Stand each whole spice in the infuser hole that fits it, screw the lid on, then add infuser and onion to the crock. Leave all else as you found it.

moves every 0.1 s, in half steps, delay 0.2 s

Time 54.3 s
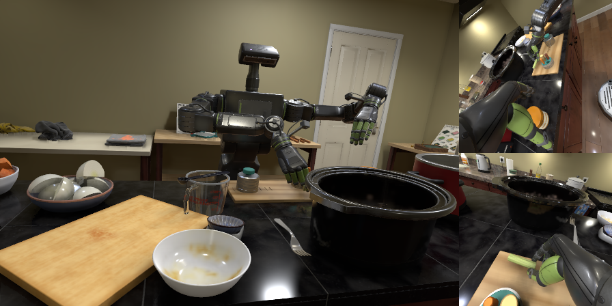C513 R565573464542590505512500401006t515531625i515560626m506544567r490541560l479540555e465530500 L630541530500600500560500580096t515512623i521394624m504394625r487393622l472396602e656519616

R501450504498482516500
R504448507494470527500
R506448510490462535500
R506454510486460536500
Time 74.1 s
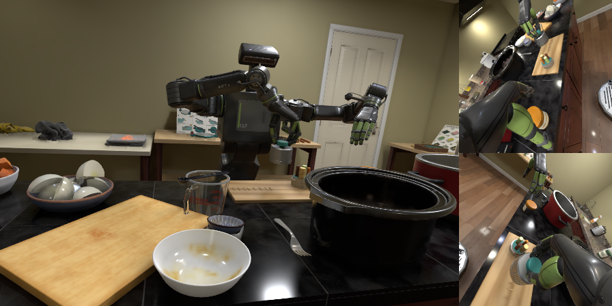C513 R549540481500600501598500518027t515525624i524565625m507570625r490541557l478541551e459510501 L630541530500600500560500580096t515512623i521394624m504394625r487393622l472396602e656520616

R577506532500452500500r499502499e609506500
R560510526500466500500e585506505
R537512519499480498500e552506504
R514506509499492498500
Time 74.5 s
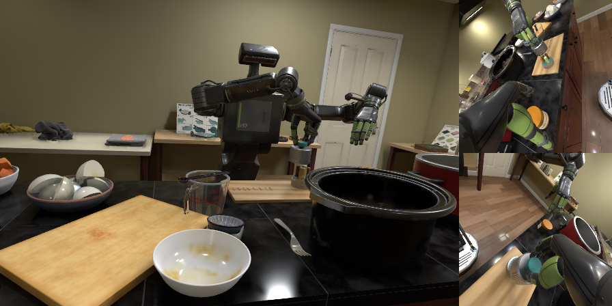C513 R566541487499600500586500551027t515525624i524565625m507570625r490543556l478542551e480511501 L631541530500600500560500580096t515512623i521394624m504394625r487393622l472396602e656519616

hold
R496498501
hold
hold
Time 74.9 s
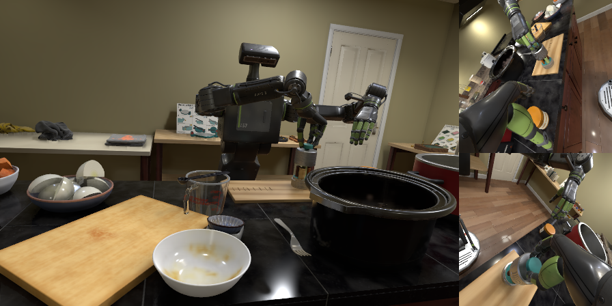C513 R568542488500600500584500555027t515525624i524565625m507570625r490543556l478542551e483511501 L630541530500600500560500580096t515512623i521394624m504394625r487393622l472396602e656519616

hold
hold
R497498503
hold
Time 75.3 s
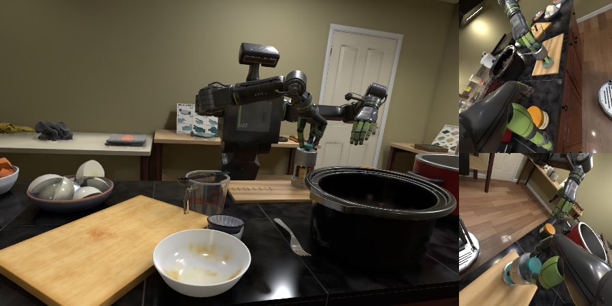C513 R568542488500600500584500554027t515525624i524565625m507570625r490543556l478542551e483511501 L630541530500600500560500580096t515512623i521394624m504394625r487393622l472396602e656519616

R498498501
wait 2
R497508503
R495522503
R493532503
R494534501
